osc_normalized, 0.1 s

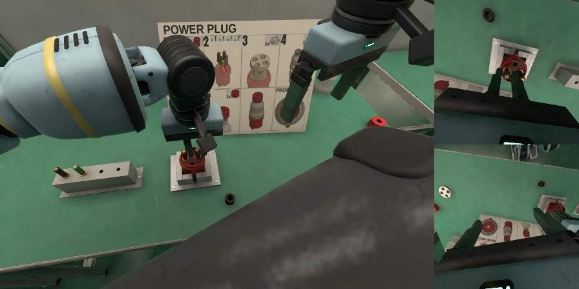R 313 -299 240, 0 0 -100, 0 100 0, 110. L 414 -109 95, 0 0 -100, 34 94 0, 21. Camera 178 -35 452, 52 -28 -81, -48 -88 0

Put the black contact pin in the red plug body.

[0.000, 0.000, 0.000, 0.000, 0.000, 0.000, -1.00, 0.002, 0.002, 0.042, 0.000, 0.000, 0.000, 0.61]
